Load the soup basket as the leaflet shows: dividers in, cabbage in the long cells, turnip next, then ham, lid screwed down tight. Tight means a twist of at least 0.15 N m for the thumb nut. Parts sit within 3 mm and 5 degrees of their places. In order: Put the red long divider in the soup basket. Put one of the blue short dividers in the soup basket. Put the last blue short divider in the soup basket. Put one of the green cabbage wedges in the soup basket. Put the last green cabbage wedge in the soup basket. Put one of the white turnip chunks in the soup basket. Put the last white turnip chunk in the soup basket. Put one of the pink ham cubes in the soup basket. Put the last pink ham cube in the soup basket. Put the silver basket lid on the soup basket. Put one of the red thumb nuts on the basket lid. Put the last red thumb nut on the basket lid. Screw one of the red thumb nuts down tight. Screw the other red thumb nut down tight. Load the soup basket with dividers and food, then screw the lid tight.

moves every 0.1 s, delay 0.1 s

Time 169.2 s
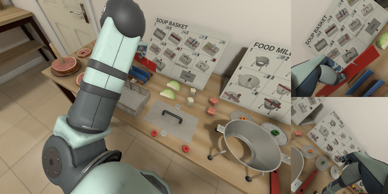C553 R624574276499600500561501579080t513490603i518589604m503589605r489590602e586515190 L492602394500600500442500419000t512469604i520459605m505456605r492464547e486528317 E538552

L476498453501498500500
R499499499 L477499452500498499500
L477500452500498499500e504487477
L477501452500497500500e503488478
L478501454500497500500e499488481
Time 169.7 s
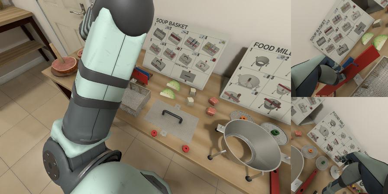C553 R624573276499600500561501579080t513490603i518589604m503589605r489590602e586515190 L480601369501600502445503416000t512469604i520459605m505456605r492464547e490518303 E538552

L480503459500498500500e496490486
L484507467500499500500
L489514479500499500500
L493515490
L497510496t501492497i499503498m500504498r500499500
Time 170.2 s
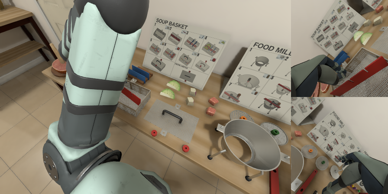C553 R624573276499600500561501579080t513490603i518589604m503589605r489590602e586515191 L472605353502600504448504414000t512465603i519460605m505457604r492464547e487514297 E538552

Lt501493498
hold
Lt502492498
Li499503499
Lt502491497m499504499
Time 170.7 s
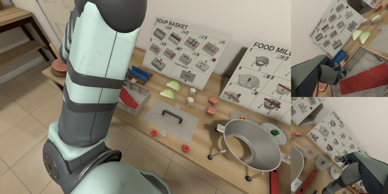C553 R624573276499600500561501579080t513490603i518589604m503589605r489590602e586515191 L472607352501600503448503414000t512465603i519461604m506458604r492463547e487514298 E538552

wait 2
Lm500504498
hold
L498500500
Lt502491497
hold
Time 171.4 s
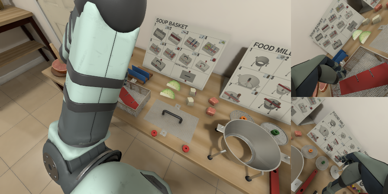C553 R624573276499600500561501579080t513490603i518589604m503589605r489590602e586515191 L472607352501600503448503414000t512464603i519460605m505459605r492463547e487514299 E538552

hold
L501504500498505501500
L503508501496510503500t501496498i500500499m500501499r500501501
L505512502494513505500t501506500i501491501m500492500r500502505
L507513502493515506500t500514501i501484500m501486500r500501506
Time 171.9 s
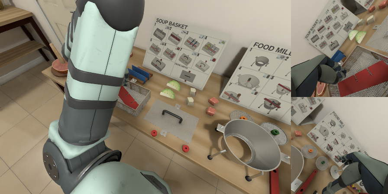C553 R624573276499600500561501579080t513490603i518589604m503589605r489590602e586515191 L473609353498600499440498420000t512465603i520459605m506458605r492464548e486515301 E538552

L507513502493516507500t500515502i501484501m501485501r500502507
L506514502494515506500t500510501i500490499m500490501r500501504
L505514501495513505500i500494499
L504515501496509504500r500500501
L503519500497505502500t500501500
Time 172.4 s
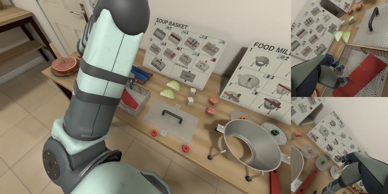C553 R624573276499600500561501579080t513490603i518589604m503589605r489590602e586515190 L476617353486598490423482439024t512479605i520443605m506442605r492466555e488521307 E538552

L501522500
L500524500e504517515
L499522500501500500500
L500514500
hold
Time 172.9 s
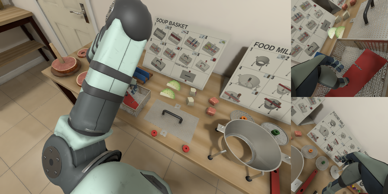C553 R624573276499600500561501579080t513490603i518589604m503589605r489590602e586515190 L477628354484598488421480442025t512480605i520442605m506441605r492466556e490528314 E538552

hold
hold
L499499499
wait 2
L498504497499500501500
L498508495498500503500
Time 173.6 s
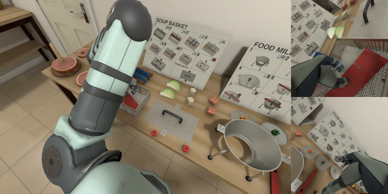C553 R624573276499600500561501579080t513490603i518589604m503589605r489590602e586515190 L477629354484598489421481441025t512480605i520442605m506441605r492466556e490529315 E538552

L498509496
L498507498
hold
L499501499
hold
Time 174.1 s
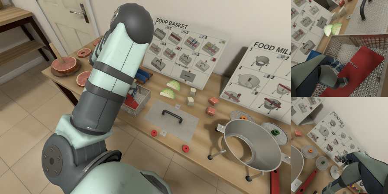C553 R624573276499600500561501579080t513490603i518589604m503589605r489590602e586515190 L476632353482597487422477442025t512480605i520442605m506441605r492466556e491531316 E538552

hold
hold
L498500499499500501500
L497500498498500503500
L497498498497500504500
L497496498497500504500
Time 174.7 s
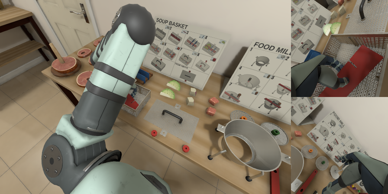C553 R624573276499600500561501579080t513490603i518589604m503589605r489590602e586515190 L476633352479597485422474442026t512480605i520441605m506441606r492466556e492531316 E538552

L497494498497500503500
L498494498498500503500m499501499
L498494499498500504500
L498495499497500504500
L498495499497500503500
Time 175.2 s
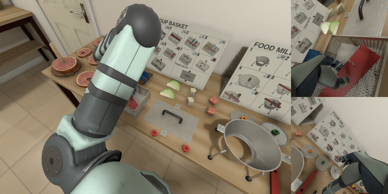C553 R624573276499600500561501579080t513490603i518589604m503589605r489590602e586515190 L475630352472594480425466444026t512480605i520441605m505441605r492466556e494530314 E538552

L498496499498500503500
hold
L499499499
hold
hold
hold
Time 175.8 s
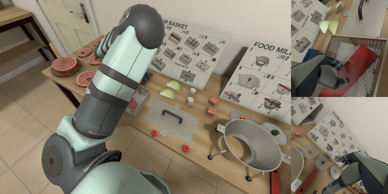C553 R624573276499600500561501579080t513490603i518589604m503589605r489590602e586515190 L474629351469593478426462445026t512480605i520441605m505441605r492466556e496530312 E538552

L498498497
L496496496499500501500
L494495495
L493496496499500501500
L492497496499500501500
L492498497499500501500
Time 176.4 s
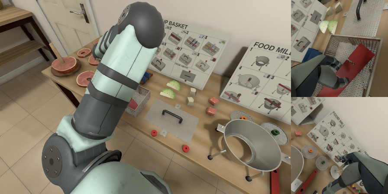C553 R624573276499600500561501579080t513490603i518589604m503589605r489590602e586515190 L472627350468592477426460445026t512480605i520441605m505441605r492466556e495529312 E538552

hold
L498499499
hold
hold
hold
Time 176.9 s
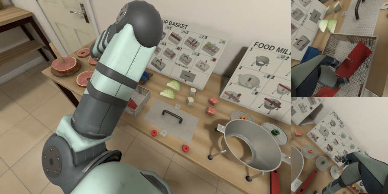C553 R624573276499600500561501579080t513490603i518589604m503589605r489590602e586515190 L470627349467591476427459446026t512480605i520441605m505441605r492466556e495529312 E538552

Lt500496500i500503500m500502500
Lt500495500i500504500m500504500
Lt500495500i500504500
Lt500495500i500505500m500504500
Lt500495500i500505500m500504500
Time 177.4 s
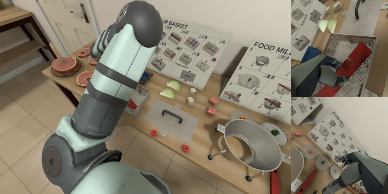C553 R624573276499600500561501579080t513490603i518589604m503589605r489590602e586515190 L470627349467591476427459446017t513475605i520445605m505445605r492466556e495529312 E538552

Lt500495500i500505500m500504500
Lt500495500i500505500m500504500
Lt500495500i500505500m500504500
Lt500495500i499506500m500504501
Lt500495500i499506500m501504501
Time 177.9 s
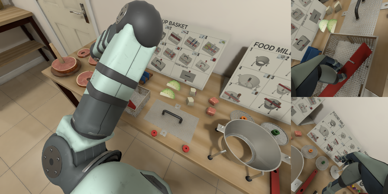C553 R624573276499600500561501579080t513490603i518589604m503589605r489590602e586515190 L470627349467591476427459446003t513468605i520453606m505451605r492466556e495529312 E538552

Lt500499500i500501500m501505500
Lt500497499i500503499m500502499
Lt501492497i499505498m499502498r500500499
Lt501487496i498507498m499503498r500500497
Lt501486495i498508497m500505497
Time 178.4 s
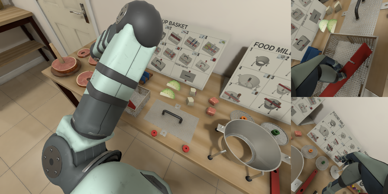C553 R624573276499600500561501579080t513490603i518589604m503589605r489590602e586515190 L470627349467591476427459446000t513466605i521455606m505454605r492466555e495529312 E538552

Lr500500498
Lr500500498
Lr500500498
Lr500500498
hold
Lm499504498r500500498
L500496500501500499500
